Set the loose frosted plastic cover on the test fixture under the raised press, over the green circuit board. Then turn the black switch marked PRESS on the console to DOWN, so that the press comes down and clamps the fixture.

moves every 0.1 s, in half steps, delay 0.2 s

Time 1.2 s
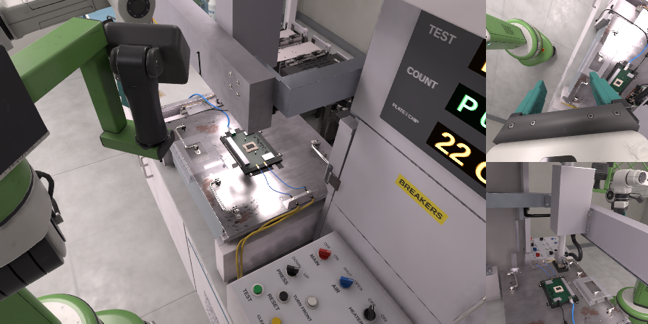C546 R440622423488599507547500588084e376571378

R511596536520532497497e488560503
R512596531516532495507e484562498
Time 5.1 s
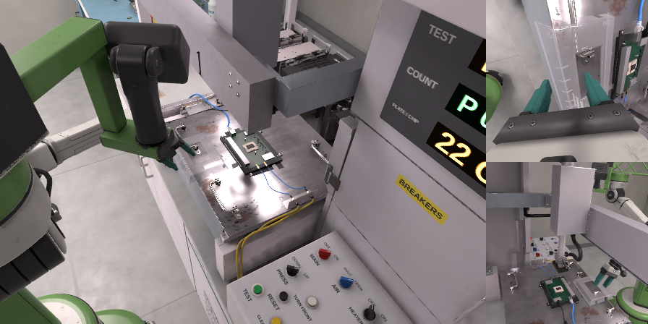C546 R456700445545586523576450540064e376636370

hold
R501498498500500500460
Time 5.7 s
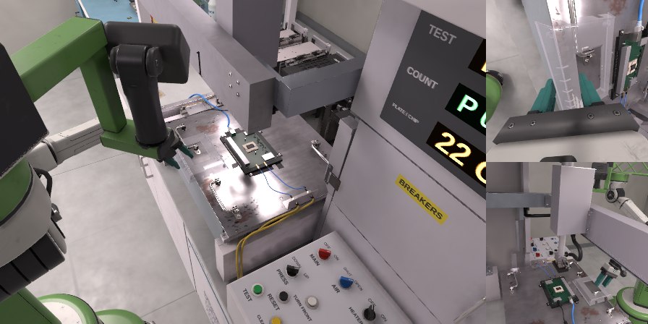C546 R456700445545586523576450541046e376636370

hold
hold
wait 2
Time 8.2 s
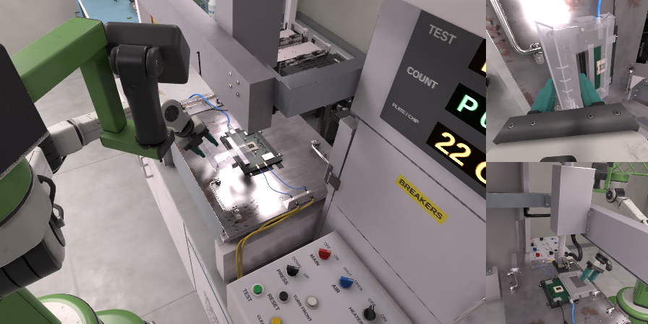C546 R481690450547585525575447540046e391631382

R568500516
R555502514504498495500e545498517
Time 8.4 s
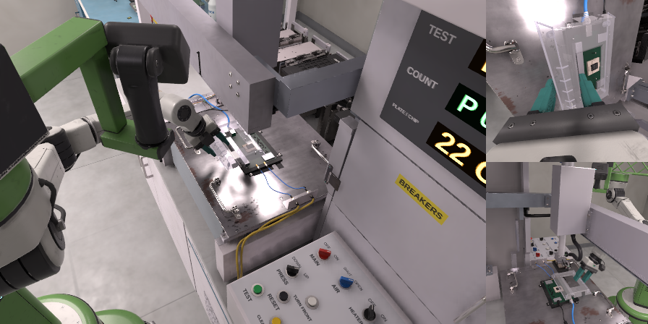C546 R488690451548584525574446540046e394631384

R539506512504498495500
R526506509504500495500
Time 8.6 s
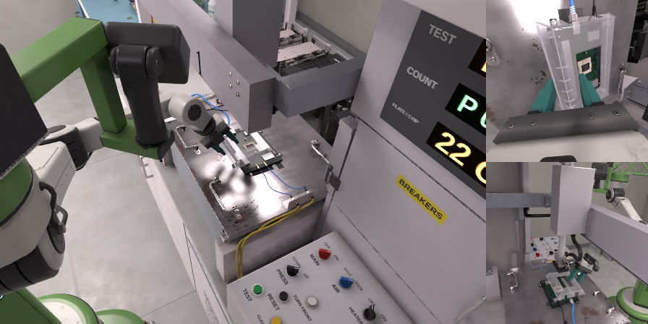C546 R495691453549583525573445540046e401631386

R514506505
R508504503502500497500
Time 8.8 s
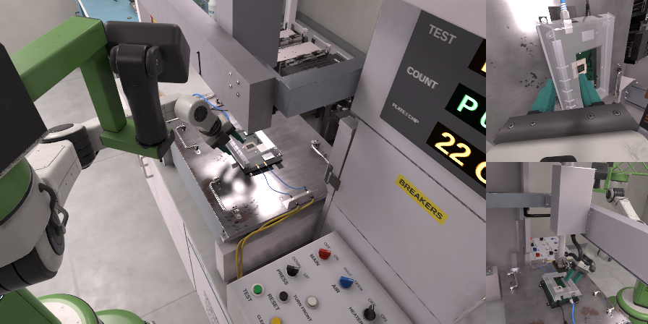C546 R498691454550582527572443540046e405631387

hold
hold
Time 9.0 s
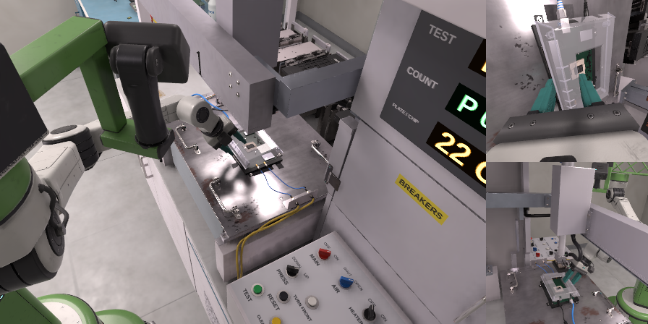C546 R500692454551581527572442539046e406632387

hold
R500498500
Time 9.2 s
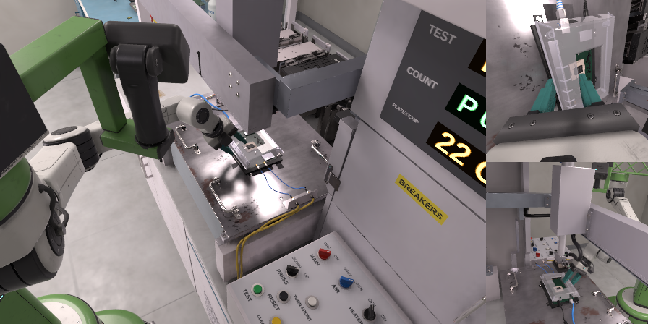C546 R500692455552581528571441539046e406633387

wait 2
R498504499
R498510499500502500500
R498512499
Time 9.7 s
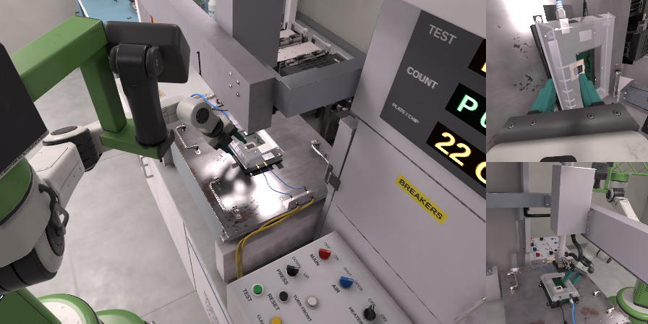C546 R500692455552581528571441539046e406633386

R501508498
R500504500
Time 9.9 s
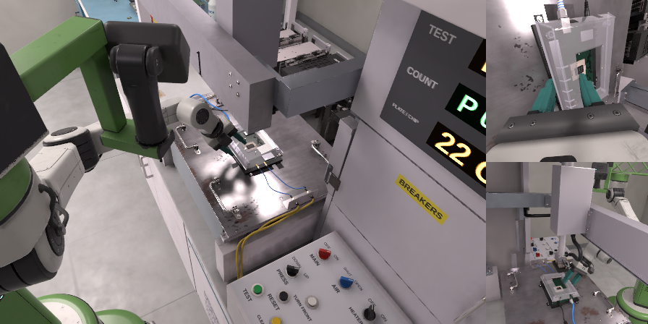C546 R500693455552581527571441538046e406633386

R502504501
R505502504
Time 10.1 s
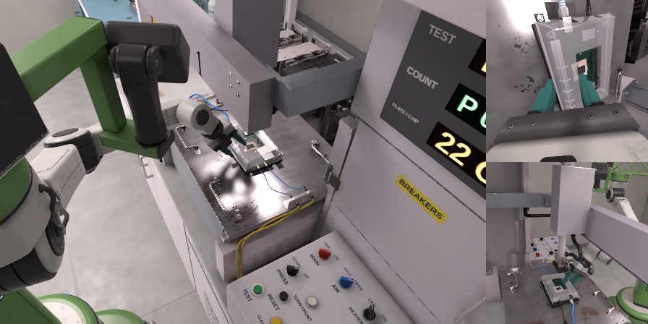C546 R500694454552581527571441538046e407634386

R506500502
hold
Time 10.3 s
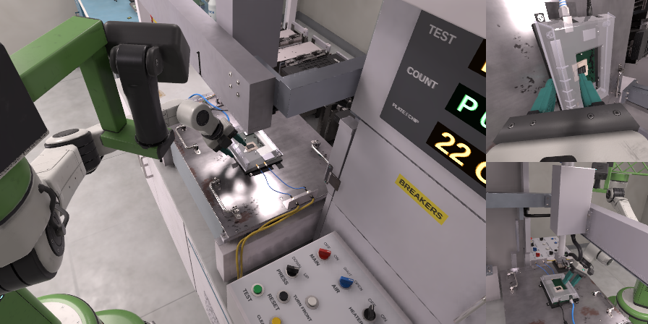C546 R500695455552581527572441538046e407634386

R501500498
R500500497
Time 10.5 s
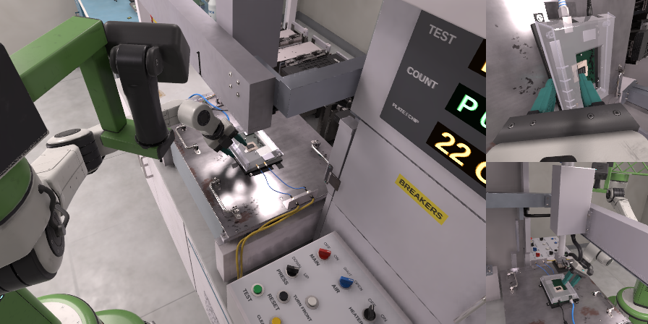C546 R500695455552581527571442539046e408634386

R498500496
hold
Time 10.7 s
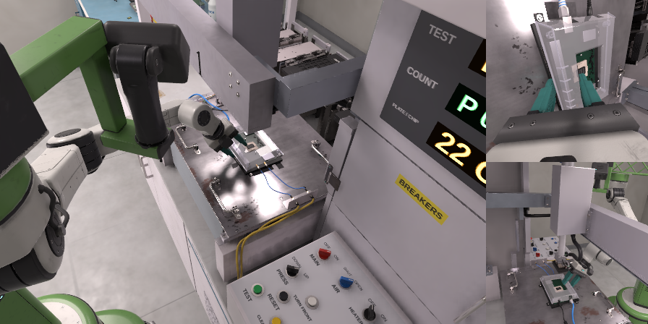C546 R500695455552581527571441539046e408634386

R498498499
hold
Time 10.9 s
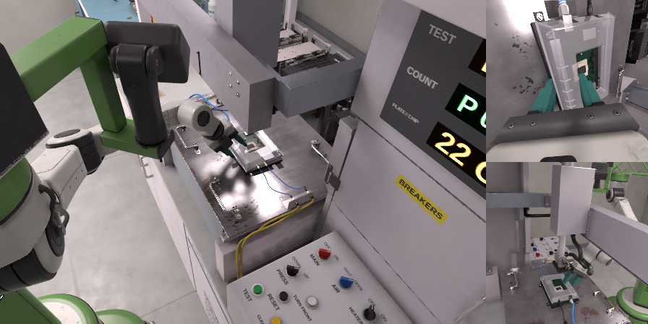C546 R500695454552581527571441538046e407634386

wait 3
R497502500498502499500
R494504501
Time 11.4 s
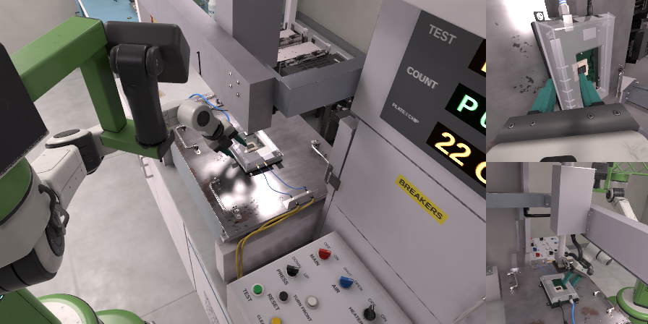C546 R500695454552581527571441538046e407634386

R494506501
R497506500
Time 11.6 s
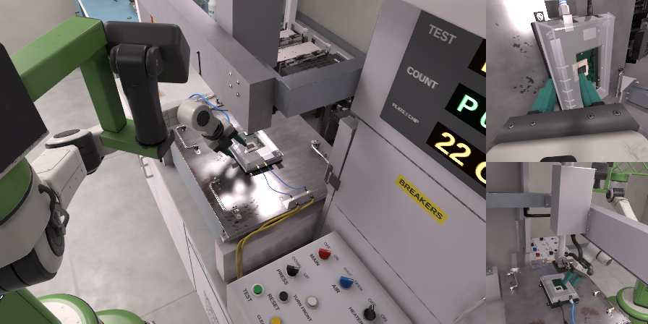C546 R500695454552581526572441538046e407634386

hold
R500504500500500500500
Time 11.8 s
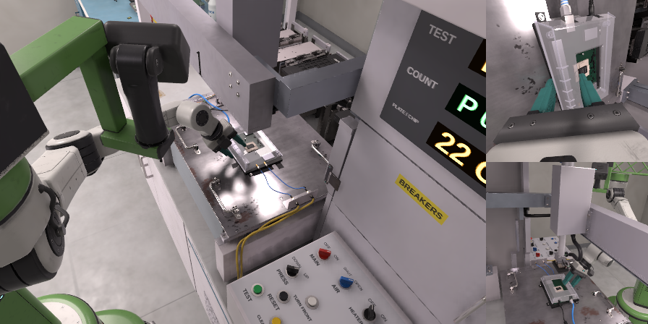C546 R500696455553581526572441538046e407635386

R502504501
R503504502
R504504501
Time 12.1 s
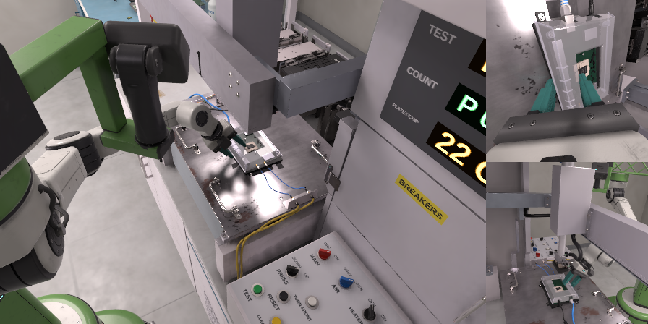C546 R500696455553581526571441537046e407635385

R506502502
hold
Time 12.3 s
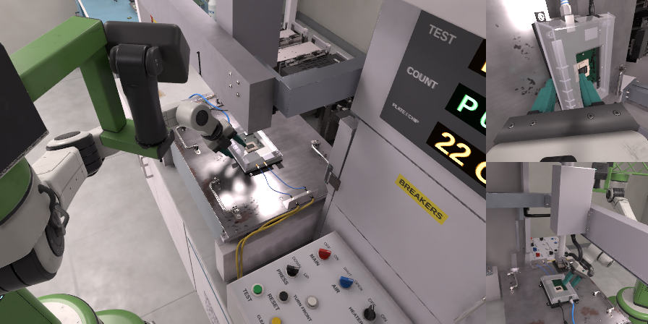C546 R500696455553581525571441538046e408635386

R506502502502500501500
R505500504500500503500
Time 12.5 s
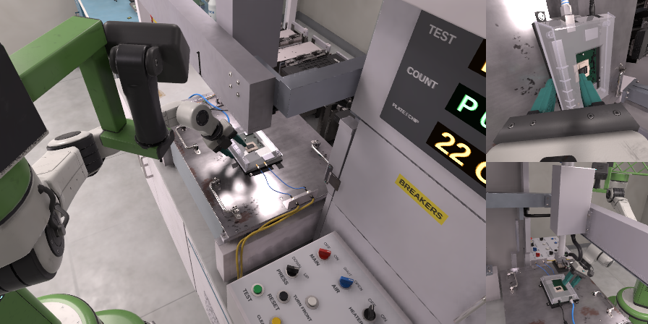C546 R500696455553581525571441539046e408635386

R505500504499500504500
R505502504498500506500
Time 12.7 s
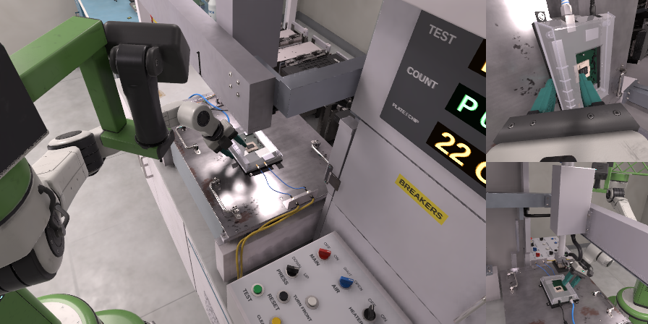C546 R500696455552581526572442539046e408635386

R505502504498500506500
R503502502498500506500
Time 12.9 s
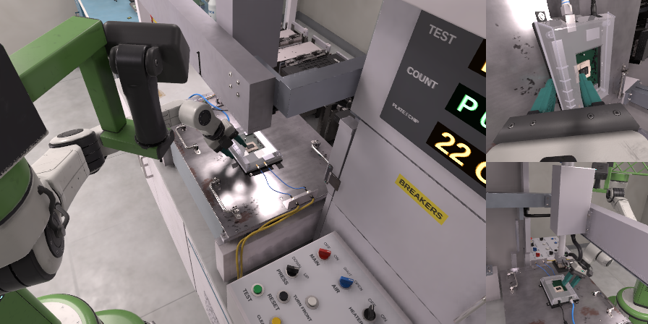C546 R500697455550583525573445539046e410633387

R503500502498500506500
hold
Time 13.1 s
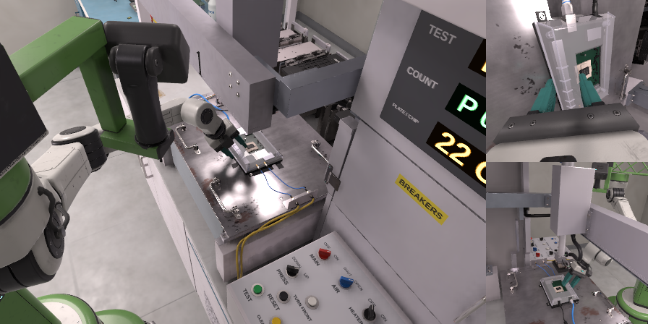C546 R500697455548585524575447540046e411633387

R502498501
hold
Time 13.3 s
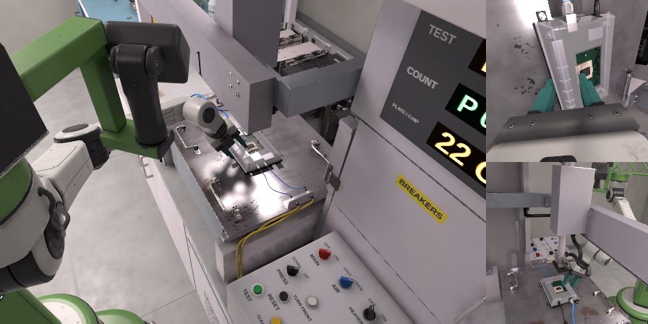C546 R500697455546586523576449541046e412632388

R502498501500500500500
hold
hold
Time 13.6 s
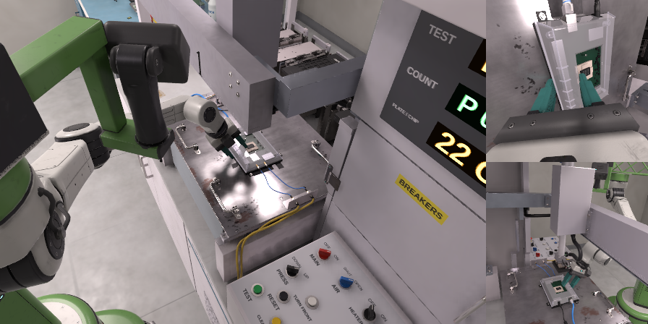C546 R500697455545586522576450541046e412632388

R502500501500500500514
R502500501500500500510
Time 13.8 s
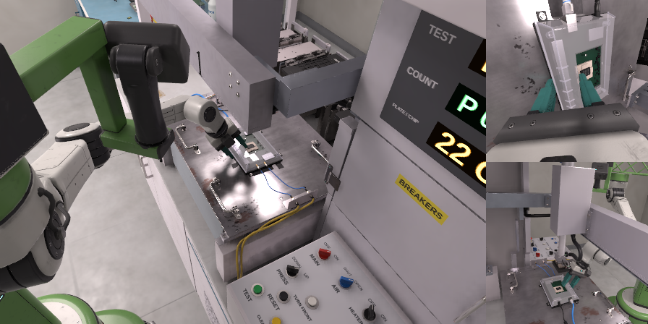C546 R500697455545587522576450541046e412631388

hold
R502498501
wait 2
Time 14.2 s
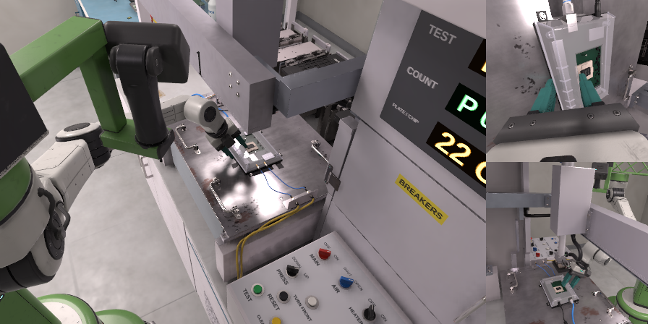C546 R500697455545587522576450541046e413631388

hold
hold
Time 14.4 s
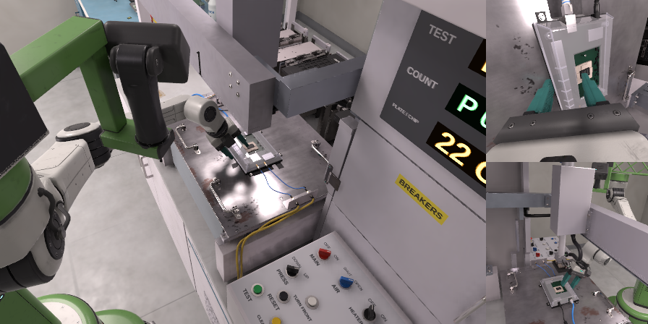C546 R500697455545587522576450541056e413631389

R495494496
R489486494
R483474490
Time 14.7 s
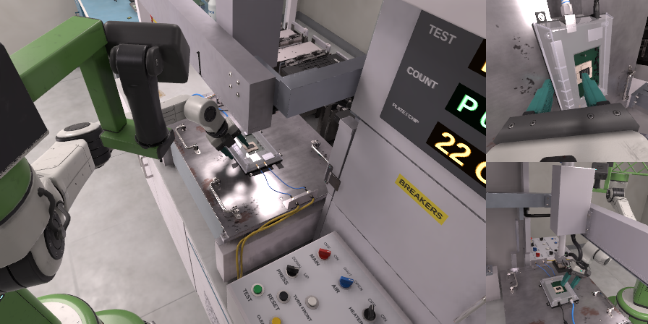C546 R500697455545587522576450541056e413631389

R478466479500498500500e458480499
R471466458e444478495
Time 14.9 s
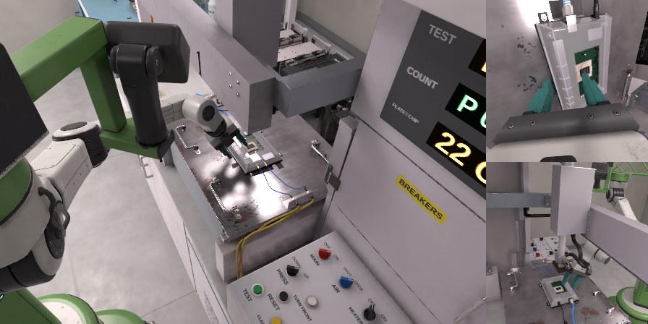C546 R499695454545587522576450541056e411631388

R465470441499496502500
R461478423496494502500
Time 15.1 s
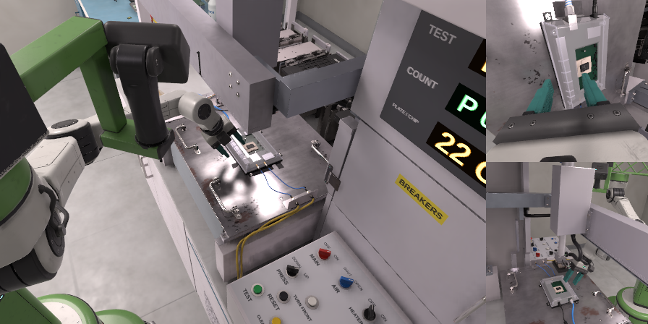C546 R495690450545586523576450542056e403628388

R463484410495492504503
R475490404492490507500
